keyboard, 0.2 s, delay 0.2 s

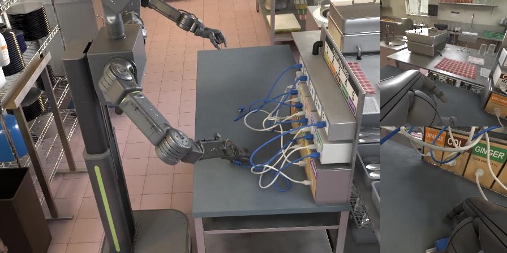R 103 1164 1478, -11 88 46, 97 0 23, 35, tips 12 7 104, 12 72 105, 6 37 63, -8 34 55, -18 33 50. L 73 845 1926, 44 71 -55, -78 -1 -62, 15, tips 13 -20 104, 13 -59 105, 5 -36 63, -8 -34 55, -18 -33 50. Base. Camera 1178, -5 55 83, 100 9 0

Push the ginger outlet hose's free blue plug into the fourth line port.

R> d4 w4 e1 x1 L> x1
